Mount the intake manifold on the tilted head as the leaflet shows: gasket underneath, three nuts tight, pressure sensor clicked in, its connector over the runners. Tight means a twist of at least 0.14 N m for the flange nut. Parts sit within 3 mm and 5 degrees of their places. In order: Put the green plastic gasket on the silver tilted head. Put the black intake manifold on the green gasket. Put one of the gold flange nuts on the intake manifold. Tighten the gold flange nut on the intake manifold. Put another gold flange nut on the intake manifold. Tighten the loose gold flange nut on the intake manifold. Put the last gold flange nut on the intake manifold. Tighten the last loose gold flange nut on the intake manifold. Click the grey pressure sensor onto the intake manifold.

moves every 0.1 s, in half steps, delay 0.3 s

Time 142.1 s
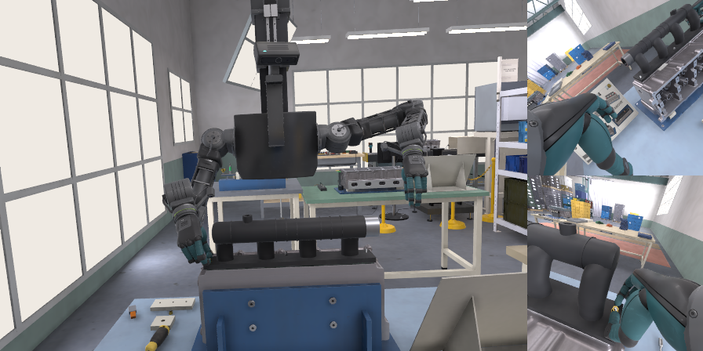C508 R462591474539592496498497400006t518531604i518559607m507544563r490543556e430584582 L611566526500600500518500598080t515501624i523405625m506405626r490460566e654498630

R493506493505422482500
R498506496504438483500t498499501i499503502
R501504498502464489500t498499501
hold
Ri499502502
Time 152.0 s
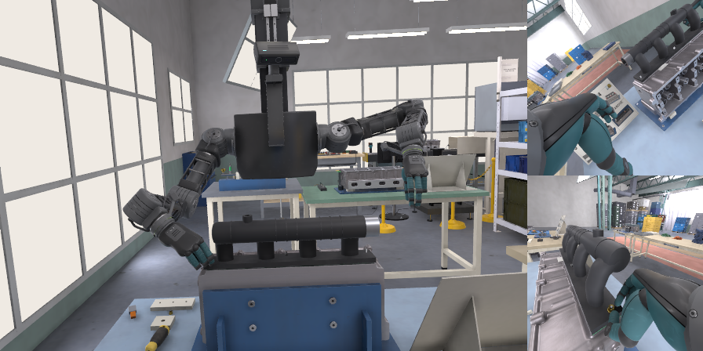C508 R461591473543586528563494422003t518532604i519558606m506544570r490541563e426567565 L611566526500600500518500598080t515501624i523405625m506405626r490460566e654498630

Rm500500502
R501504503500512504500i500499500
R501502503500528507500t498498502
R500502504499536509500t498498502
R500500504497538508500
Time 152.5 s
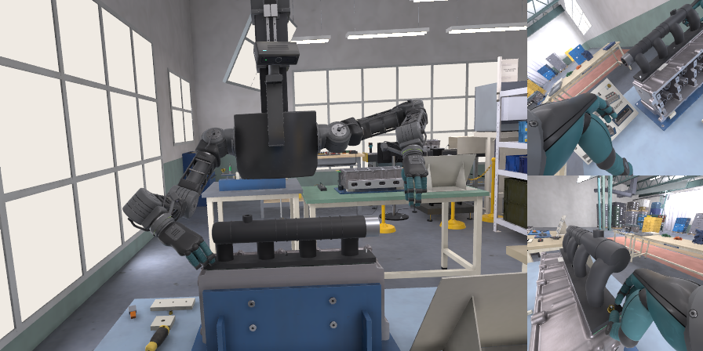C508 R461591473543586528562494422005t518533606i518563608m506543574r490540566e426566565 L611566526500600500518500598080t515501624i523405625m506405626r490460566e654498630

R501498503497536508500t499497502
R500496504497536508500e501530532
R497492505497534508500
R492486509497530505500
R482474524498518503500t501501499
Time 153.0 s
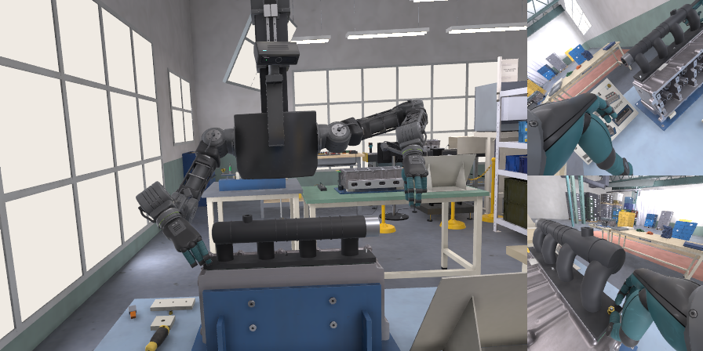C508 R461590473543589514538497408005t517532607i518562608m506543574r490540566e424574573 L612566526500600500518500598080t515501624i523405625m506405626r490460566e654498630

R475466546
R475460569
R477462585501494503500t500497499i499504500
R471480586497482508500
R459500578494470513500
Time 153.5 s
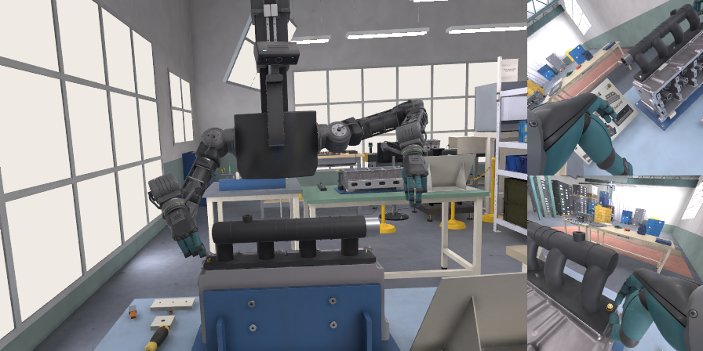C508 R458585478540591504518496402007t517531607i518562608m506543574r490540566e421580581 L612566526500600500518500598080t515501624i523405625m506405626r490460566e654498630

R449518572491458518500
R443528568489450521500
R442538565486448522500
R441544562486450522500
R445552560485452519500
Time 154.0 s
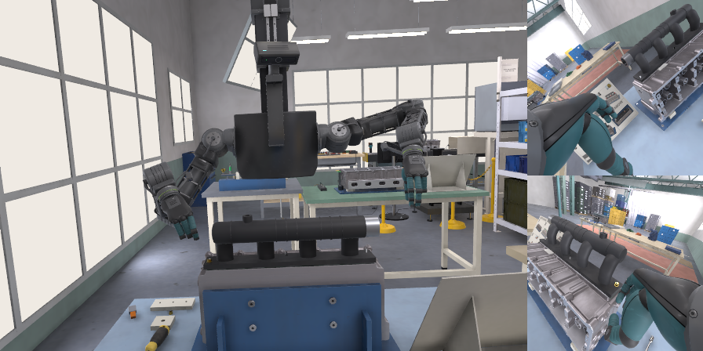C508 R449582499531595507537494407012t517528606i517566608m506543574r490540566e410582595 L612566526500600500518500598080t515501624i523405625m506405626r490460566e654498630

R448558555486456517500e475500558
R452566553486460515500
R456574550485462512500
R457582549485464509500
R459590545485466509500
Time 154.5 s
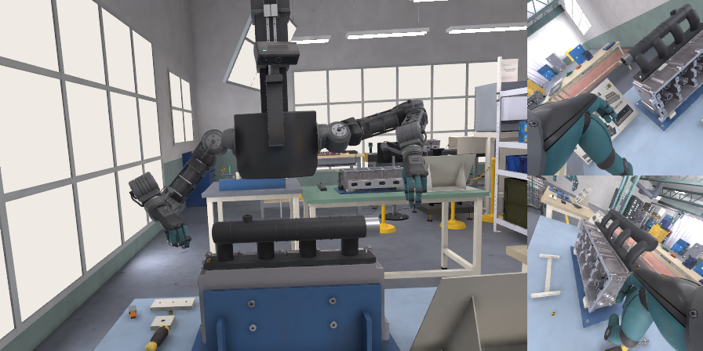C508 R433595515510599503574494433012t517528606i517566608m506543574r490540566e399580610 L611566526500600500518500598080t515501624i523405625m506405626r490460566e654498630

R459592542484466506500
R459592542484466506500
R459592542484466506500
R460592544483468508500
R460592544483468508500
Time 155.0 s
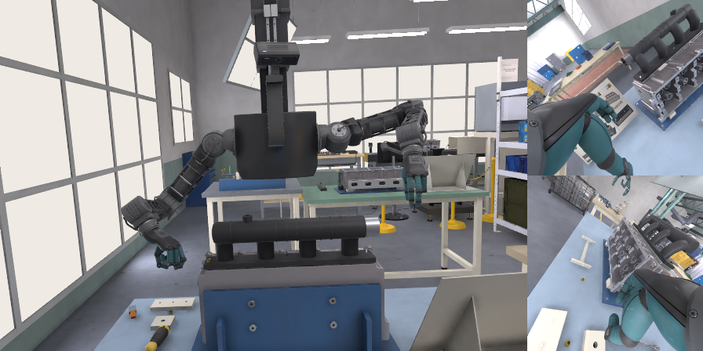C508 R422616527503599490592493461012t517528606i517566608m506543574r490540566e398581626 L612566526500600500518500598080t515501624i523405625m506405626r490460566e654498630

R461588542486468507500
R476556527491478504500
R492522509
hold
hold
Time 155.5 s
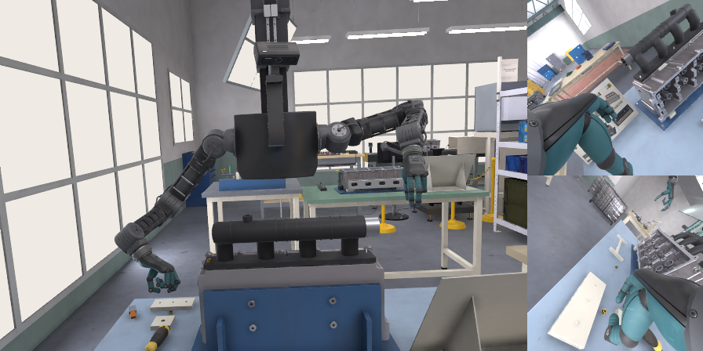C508 R411640538502597477599496491012t517528606i517566608m506543574r490540566e399581634 L612566526500600500518500598080t515501624i523405625m506405626r490460566e654498630

hold
hold
hold
R500498500
hold
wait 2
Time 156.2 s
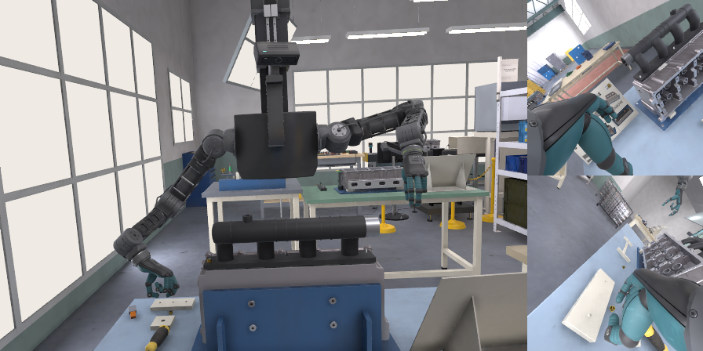C508 R410643539503597475600496495012t517528606i517566608m506543574r490540566e399581634 L612566526500600500518500598080t515501624i523405625m506405626r490460566e654498630

R512514489
R526526478
R534532472
R532532473
R523528479499500502500
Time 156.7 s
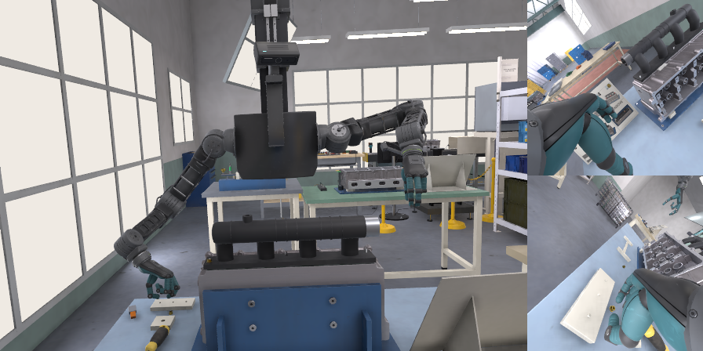C508 R412645538503597475600496495012t517528606i517566608m506543574r490540566e399581634 L611566526500600500518500598080t515501624i523405625m506405626r490460566e654498630

R517522485
R510520492
R504516498
R499514502
R499512502
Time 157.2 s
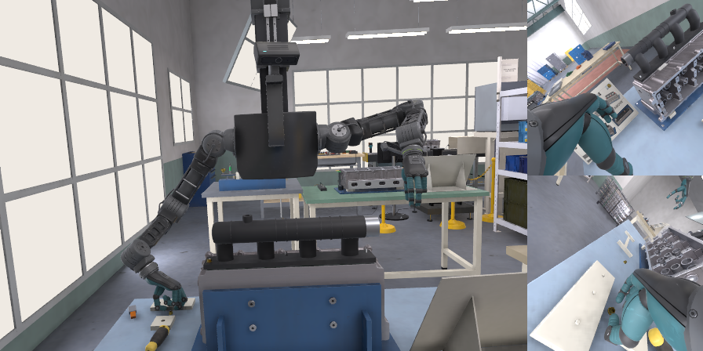C508 R418652532502597475600497495012t517528606i517566608m506543574r490540566e403585628 L612566526500600500518500598080t515501624i523405625m506405626r490460566e654498630

R500508500
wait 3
Rt501499501
hold
hold
Rt500504500i500495500
hold
hold
Rt500503501i500496501
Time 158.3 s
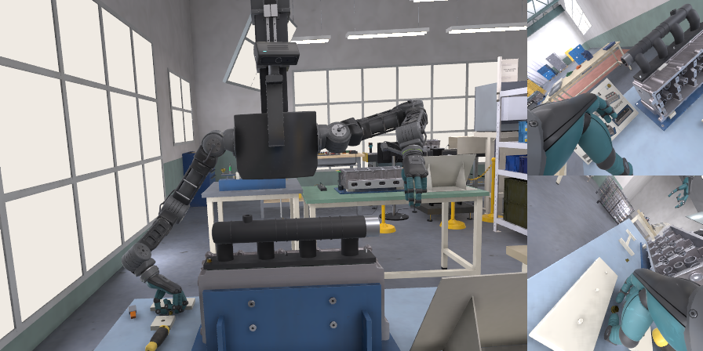C508 R418654532502597475600497495012t517528606i517566607m506543574r490540566e404586627 L611566526500600500518500598080t515501624i523405625m506405626r490460566e654498630

Ri500496501
Rt500498501i500496501
Rt501496500i501495500
hold
Ri500496500
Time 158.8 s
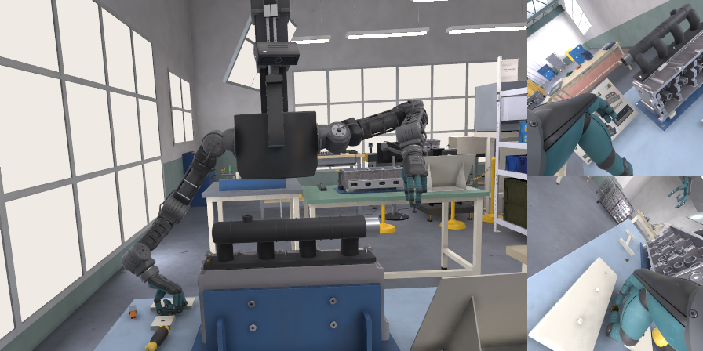C508 R418654532502597475600497495004t517533606i518560607m506543574r490540566e404586627 L611566526500600500518500598080t515501624i523405625m506405626r490460566e654498630

Ri500496501
hold
Rt500501500i500501500
Rt500504499i500499499m500500497r500500498
Rt500505499r500500497
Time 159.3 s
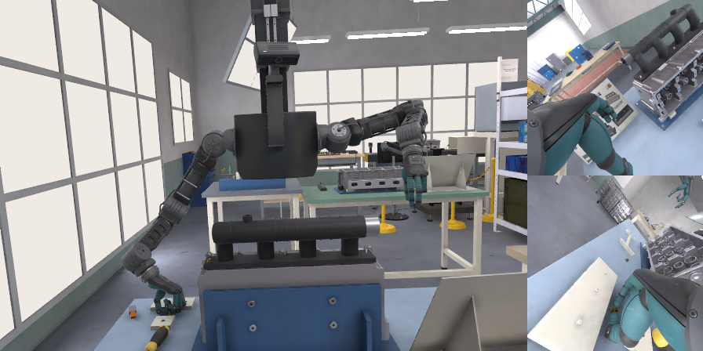C508 R419654532502597475600496495004t517530606i519555607m506543574r490540566e404586627 L612566526500600500518500598080t515501624i523405625m506405626r490460566e654498630

Ri501497499m500500497
Ri501496499m500500497r500500497
Rm500500497r500500497
hold
Rm500500497r500500497
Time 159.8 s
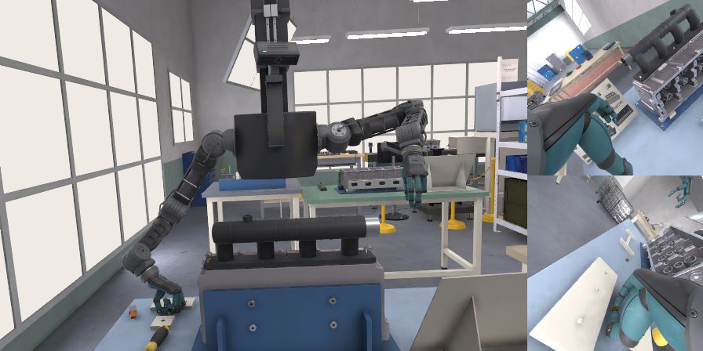C508 R418654532502597475600497495002t517533606i519555607m506543572r490540564e404586627 L611566526500600500518500598080t515501624i523405625m506405626r490460566e654498630

R502498501
R502488504m500500497r500501497
R503462507500502500500m500500497
R507428512t500500499i500497499m500501498e488488530
R524410511499508497500i500498499m500501500r500501500
